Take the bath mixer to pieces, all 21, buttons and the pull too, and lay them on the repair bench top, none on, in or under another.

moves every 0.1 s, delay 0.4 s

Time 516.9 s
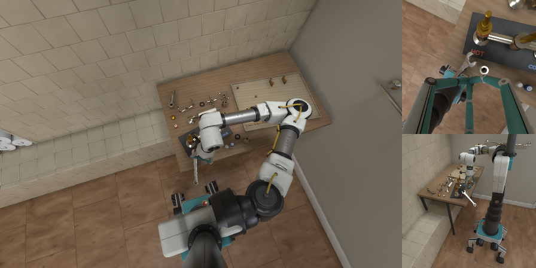C569 R500738309486599501596513524000t500496694i504503695m497503695e593669338

hold
hold
hold
hold
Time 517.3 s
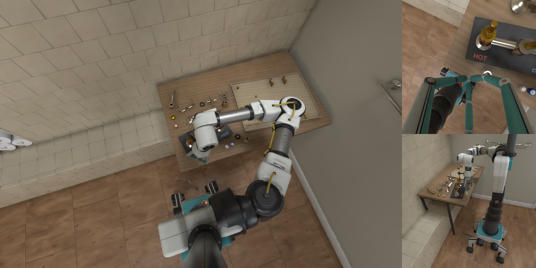C569 R498738310487599500596513523013t500486699i511506699m489506699e591670339

hold
hold
B500501498
B500506492
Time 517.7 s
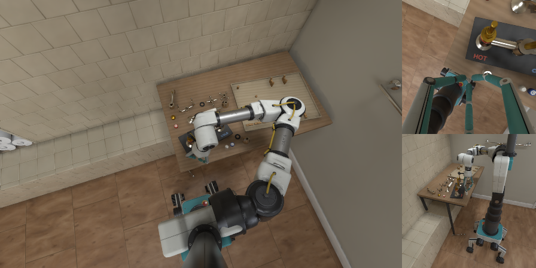C569 R498738310486599500596513523014t500486699i512507699m489507699e591670339

B500514482
B500523471
B501531460
B501538450
B502544441
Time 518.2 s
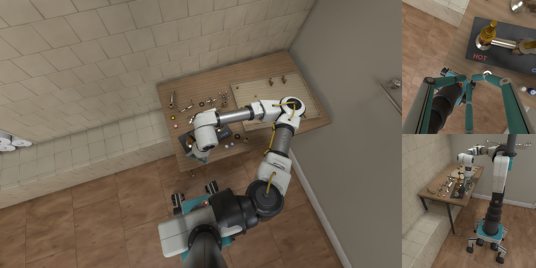C570 R497738309486599500596513523014t500486699i512507699m489507699e589670338

B502549433
B503554426
B503558421
B504561418
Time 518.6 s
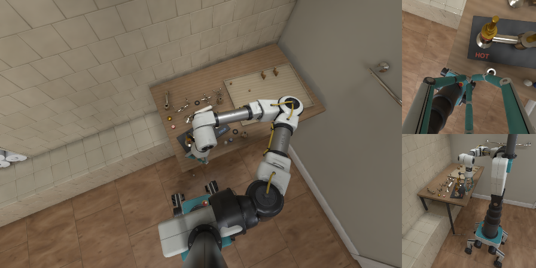C570 R496738309486599500596513523014t500486699i512507699m489507699e587670336

B504563416
B504563416
B504562417
B504559420
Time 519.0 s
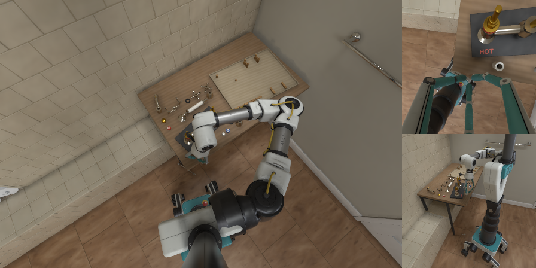C570 R496738309486599501596513523014t500486699i512507699m489507699e588670336

B504556424
B503552430
B502547437
B501541446
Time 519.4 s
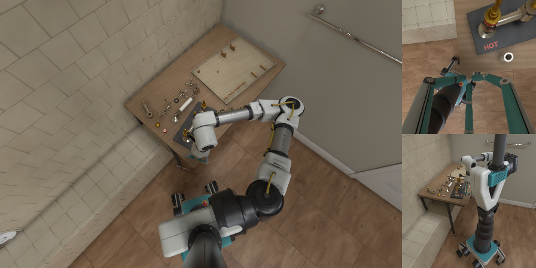C569 R497738310486599501596513523014t500486699i512507699m489507699e590670336

B501534455
B501526465
B501517476
B500509487
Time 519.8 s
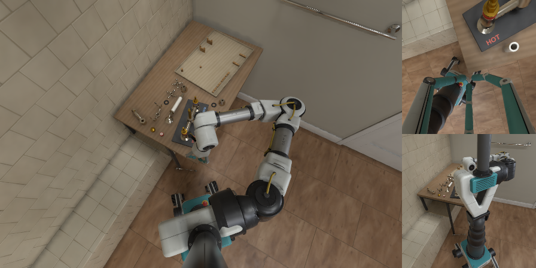C569 R498738310487599501596513523014t500486699i512507699m489507699e592670337

hold
hold
hold
hold
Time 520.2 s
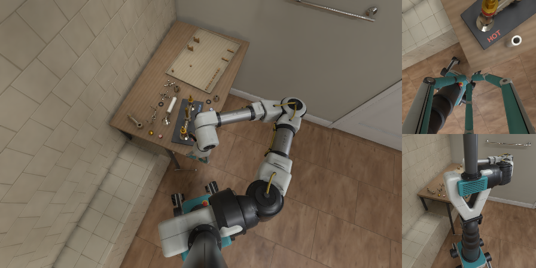C569 R500738311487599501596513523014t500486699i512507699m489507699e594670339

hold
hold
hold
hold
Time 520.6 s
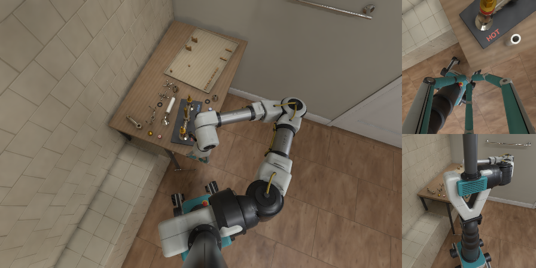C569 R498738310486599500596513523014t500486699i512507699m489507699e591670339

R500499499i501501500m499501500
R506500502500503499500t500494500i506503500m494503500
R514501506499506498500t500492500i507504500m493504500
R528503513498513498500t500494500i505503500
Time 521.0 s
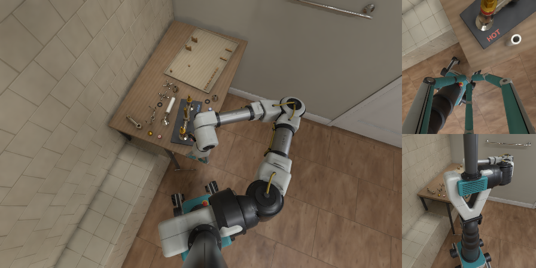C569 R498738310486599500596513523014t500486699i512507699m489507699e590670339

R541506520498518498500
R551509525498523498500
R557513527497526497500
R557516527497529497500
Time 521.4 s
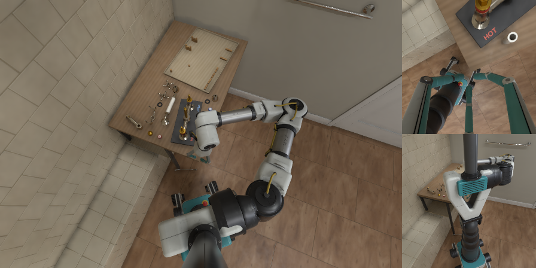C569 R502739312488599500598512517029t500479699i518510699m482510699e595669337

R556520527497531497500
R555525527498533497500
R553530526498535497500
R550536524498537497500
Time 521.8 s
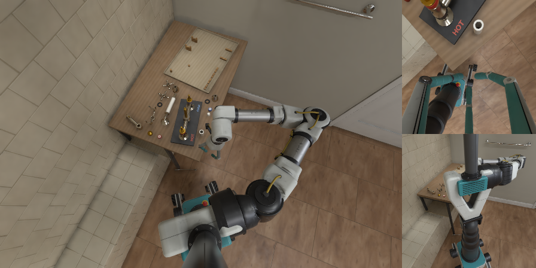C569 R520743321491600500599509488030t500479700i519511700m482511699e615667323

R546541523498538497500
R540548519499539497500
R534553517499539497500
R527558513499539497500e500509498
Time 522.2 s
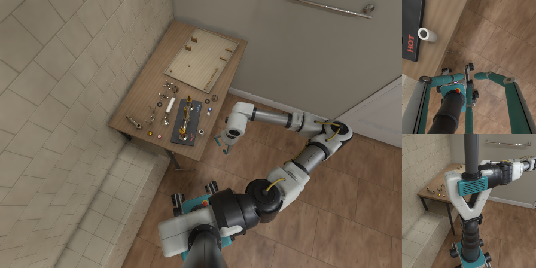C569 R537752330494600500587506451030t500479700i519511700m482511699e627665309

R520561510500539497500e495513505
R513564506500538497500e490519510
R507564503500536497500e486524513
R502559500500531498500
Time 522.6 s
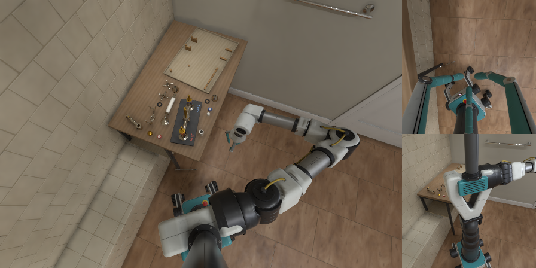C569 R549767336496600500561502421030t500479700i519511700m482511699e629666305

R498550498501525499500
R497537498501518500500
R497525497501512500500
R498513498501507500500
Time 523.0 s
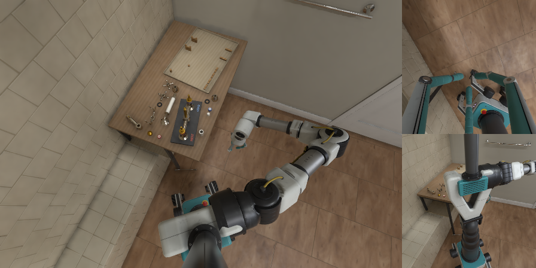C569 R554791339500600499518499402030t500479700i519511700m482511699e625674309

hold
hold
hold
hold
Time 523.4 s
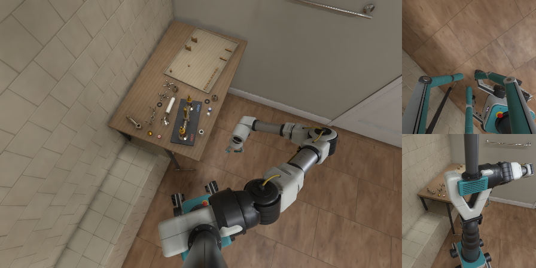C569 R553802338500600500501500400030t500479700i519511700m481511699e622680311

R499501499
R499505499e502508498
R499511498e502516497
R500516498e504523496
R500521498499500500500e504527496
R500525499e503530498
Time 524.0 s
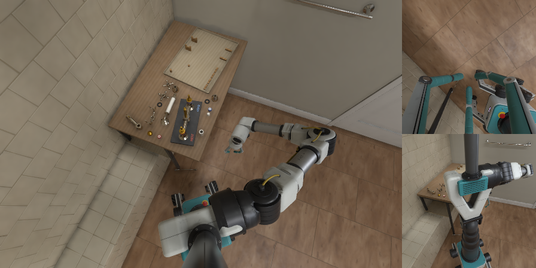C569 R553803338500600500500500400030t500479700i519511700m482511699e622680311

R500530499e502534499
R500535499e501536500
R500535498e501536500
R499531498e502533501
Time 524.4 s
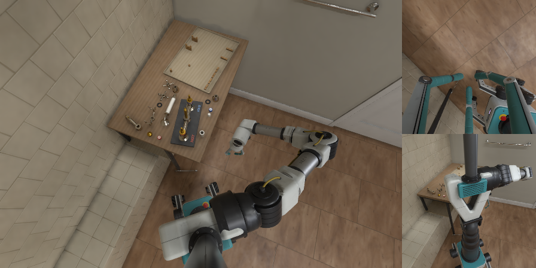C569 R555803333500600500500500400030t500479700i519511700m482511699e624683305

R499527499e502530501
R500526499e502529502
R500527498e502529502
R500528498e502529503
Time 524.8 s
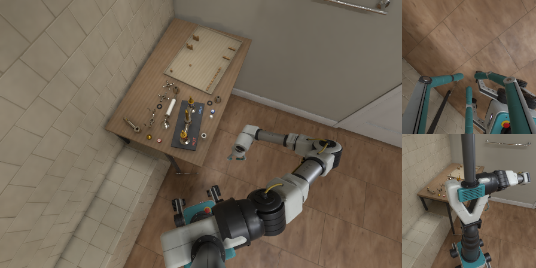C569 R558805324500600499500499400030t500479700i519511700m482511699e627685297

R500529498e501530504
R500529499500500500500e501530504
R500529499e501530504
R500527499e501528504
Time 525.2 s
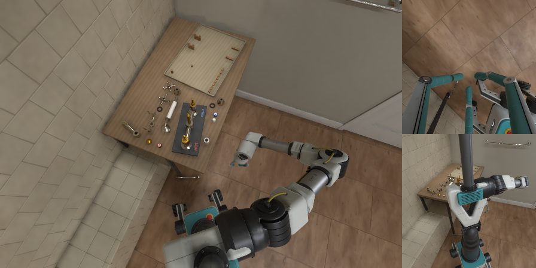C569 R561804313500600499500499400030t500479700i519511700m482511699e631684287

R499525498e501527505
R500527499500500499500e501528505
R499527499e501528505
R500526499e501526505
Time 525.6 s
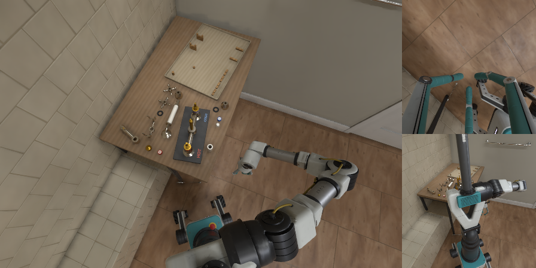C570 R565803300500600499500499400030t500479700i519511700m482511699e636683275

R500524499500500500500e501524505
R500525499e501524505
R499524499e501523506
R499524499e501523506
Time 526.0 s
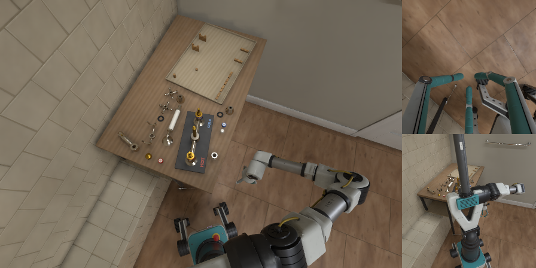C570 R570801286501600499500499400030t500479700i519511700m482511699e641681263

R499522499e501522506
R499523499e501523506
R500524500e501523506
R500525500e501524506
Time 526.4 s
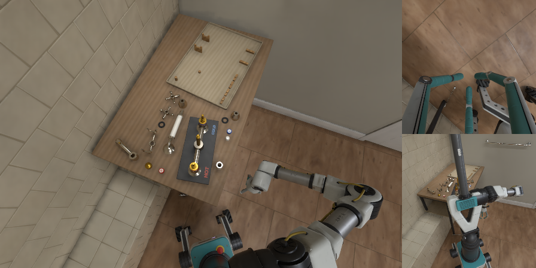C570 R574798273501600498500498400030t500479700i519511700m482511699e645677252

R499525501501500500500e501524506
R499523501e501523506
R499520501e501520507
R499515501501500500500e501516506
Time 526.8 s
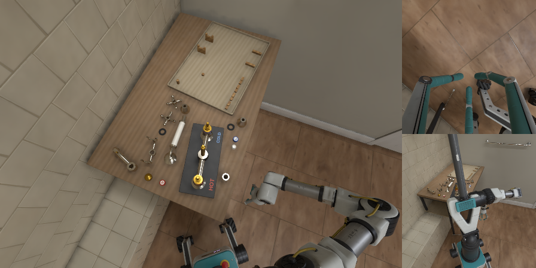C570 R579793258501600498500498400030t500479700i519511700m481511699e650672239

R499510501e501511504
R499505501501500501500e501507500
R499501501
hold
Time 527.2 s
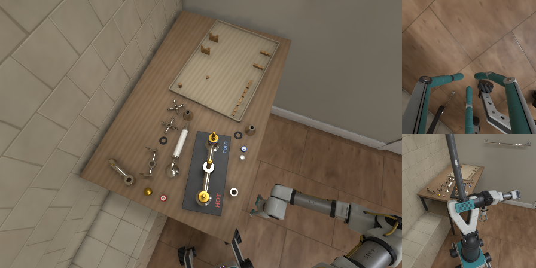C570 R584787244501600499500499400030t500479700i519511700m482511699e655665226

hold
hold
hold
R495505496500500501500
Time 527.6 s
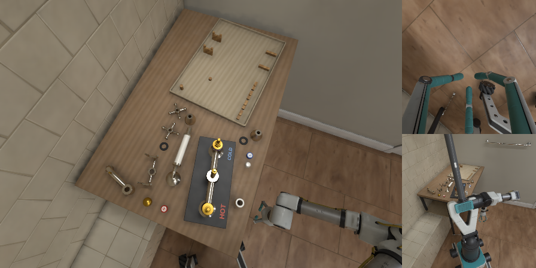C570 R585784239500600500500500400030t500479700i519511700m482511699e657661221

R488510494500500503500
R476518492500500504500
R466524491500500505500
R458528492501500505500
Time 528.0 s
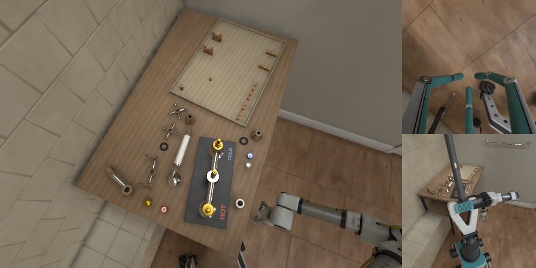C570 R585784239499600500500500400030t500479700i519511700m482511699e657661221

R454529492501500505500
R452529494501500505500
R452528494500500504500
R452528495500500504500e471546499
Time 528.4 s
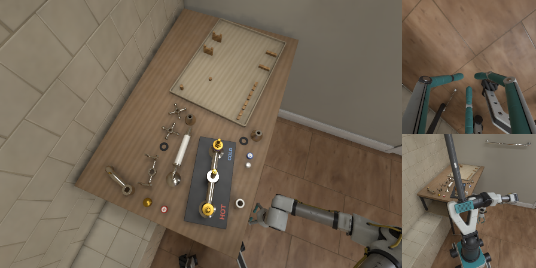C570 R577790237495600500500500400030t500479700i519511700m482511699e655668220

R452528495500500505500e470543499
R452528496501500505500e469540499
R452529497501500505500
R452529497501500505500
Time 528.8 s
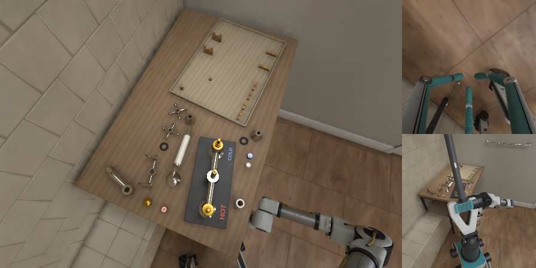C570 R559801234489599500500500400030t500479700i519511700m482511699e646689218

R453529497500500505500
R453530497500500505500
R453530498500500505500
R454531498501500505500
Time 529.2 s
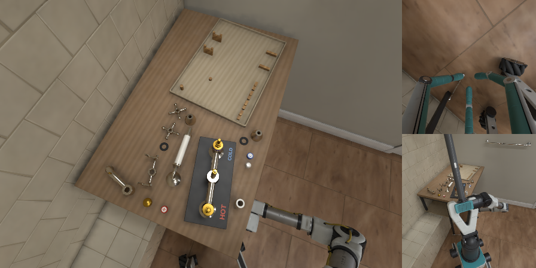C570 R545810233484599500500500400030t500479700i519511700m482511699e638699218

R455532498501500505500
R456533498501500505500e461525498
R457534498501500505500
R461533499500500505500
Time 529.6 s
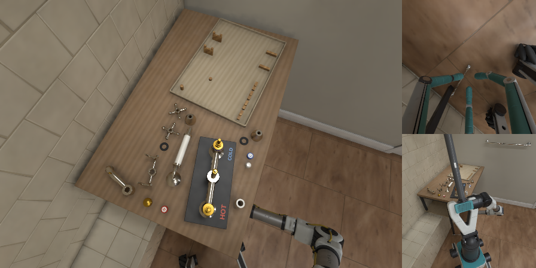C570 R527821233478598500500499400030t500479700i519511700m481511699e623713216

R466532498500500505500
R473529500
R479525499
R485520500
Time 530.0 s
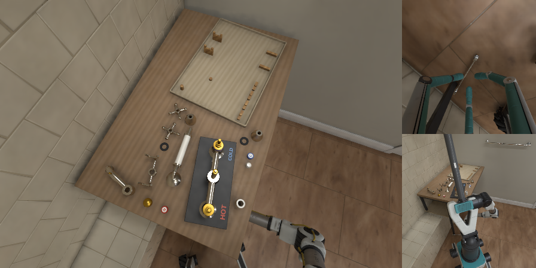C570 R513833232472596500500500400030t500479700i519511700m481511699e610721214

R490516499
hold
R498504499
R499500500
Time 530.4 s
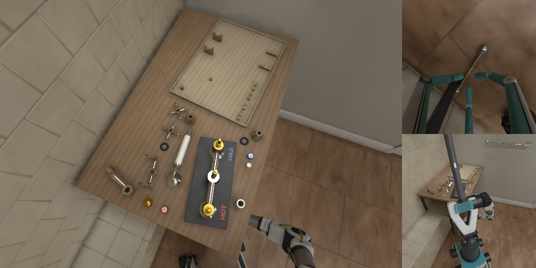C570 R505842232470595500500500400030t500479700i519511700m482511699e601725214

hold
hold
hold
hold
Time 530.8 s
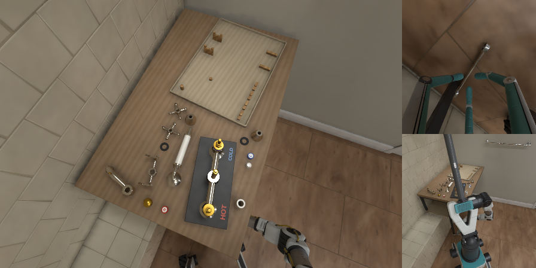C570 R503845232470595500500500400030t500479700i519511700m482511699e599726213

hold
R500499501
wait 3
R495502499501499499500
R489505498501499497500
R484511497501498496500
R482516497500498495500
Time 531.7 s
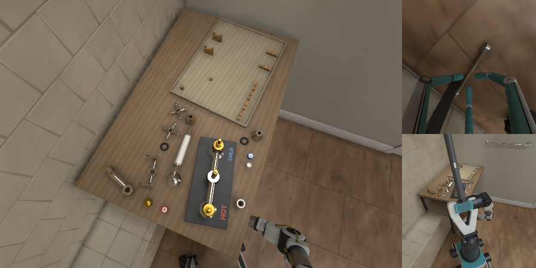C570 R503845232469595500500500400030t500479700i519511700m482511699e598726213

R487519497500499495500
R492519498500500495500
R498516499
R499514500
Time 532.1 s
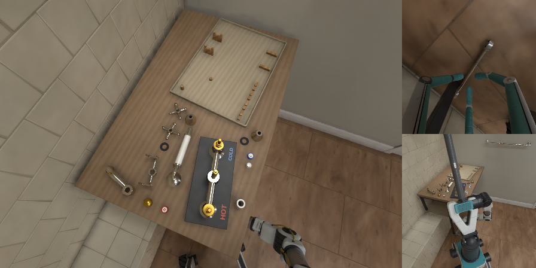C570 R499848231473596500502500400030t500479700i519511700m482511699e592728214

R500511500500500499500
R500510500
hold
hold
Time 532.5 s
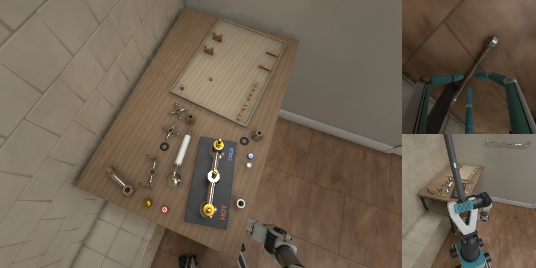C570 R498854231477597500502500400030t500479700i519511700m481511699e584729213

R501500500
hold
Rt500505500i496498500m504498500
hold
